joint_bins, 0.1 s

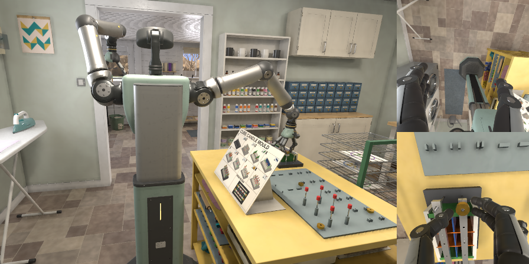R joints 19 118 -87 77 -27 39 -18, 101 -813 946, 0 3 -100, -3 100 3, 34, tips 0 -27 145, 23 24 146, 0 25 146, -23 103 129. L joints 161 17 -145 85 -84 66 -143, 509 225 1363, 0 0 -100, 0 -100 0, 126, tips 0 76 145, 23 -74 147, 0 -74 147, -23 -74 147. Torso joints 784. Base. Camera -1123 62 1432, 94 -23 -26, -23 -97 3

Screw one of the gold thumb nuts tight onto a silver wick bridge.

115 130 130 131 140 128 94 70 128 128 128 128 128 128 128 128 128 128 128 128 128 128 128 128 128 128 128 255 128 128 128 128 128 128 128 128 128 128 128 128 128 128 128 128
